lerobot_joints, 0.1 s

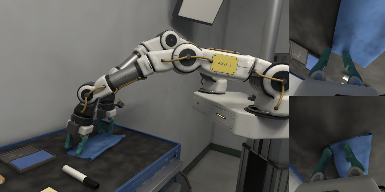R joints -5 58 6 74 -7 48 -45, 561 -99 23, 0 0 -100, -85 53 0, 30. L joints -15 73 -9 46 11 46 65, 662 61 25, 26 -5 -97, -82 52 -24, 30. Torso joints 796. Camera 562 727 334, -18 -96 -19, -98 18 5
{"right_j1.pos": -5.0, "right_j2.pos": 58.0, "right_j3.pos": 6.3, "right_j4.pos": 73.9, "right_j5.pos": -7.2, "right_j6.pos": 48.3, "right_j7.pos": -44.6, "right_grip.pos": 41, "left_j1.pos": -14.8, "left_j2.pos": 72.9, "left_j3.pos": -8.8, "left_j4.pos": 45.9, "left_j5.pos": 10.6, "left_j6.pos": 46.3, "left_j7.pos": 65.0, "left_grip.pos": 41, "t1.pos": 795.6}

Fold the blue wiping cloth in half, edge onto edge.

{"right_j1.pos": -5.1, "right_j2.pos": 57.9, "right_j3.pos": 6.3, "right_j4.pos": 74.0, "right_j5.pos": -7.2, "right_j6.pos": 48.3, "right_j7.pos": -44.5, "right_grip.pos": 41, "left_j1.pos": -14.8, "left_j2.pos": 72.4, "left_j3.pos": -8.7, "left_j4.pos": 46.9, "left_j5.pos": 10.6, "left_j6.pos": 45.9, "left_j7.pos": 64.9, "left_grip.pos": 41, "t1.pos": 795.6}
